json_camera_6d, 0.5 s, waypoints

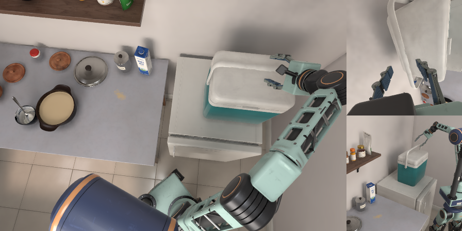R 372 -172 750, -10 -38 92, -9 93 37, 75. Camera 1157, 0 -27 -96
{"arm": {"position": [0.372, -0.172, 0.750], "rotation": [0.991, 0.045, 0.127, -0.089, 0.926, 0.367], "gripper": 0.075}}

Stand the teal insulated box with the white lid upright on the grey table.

{"arm": {"position": [0.369, -0.186, 0.796], "rotation": [0.991, 0.046, 0.128, -0.090, 0.925, 0.368], "gripper": 0.062}}
